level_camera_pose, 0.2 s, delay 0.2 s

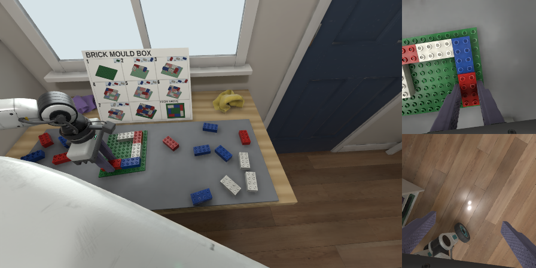R 539 409 -77, 0 100 0, 39 0 -92, 128. L -319 492 261, 0 100 0, 17 0 -99, 30. Base. Head 22 51. Camera 530, 0 78 63, 100 0 0
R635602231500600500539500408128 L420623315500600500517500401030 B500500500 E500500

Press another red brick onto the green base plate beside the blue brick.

L420624316500600500517500401000 E499500
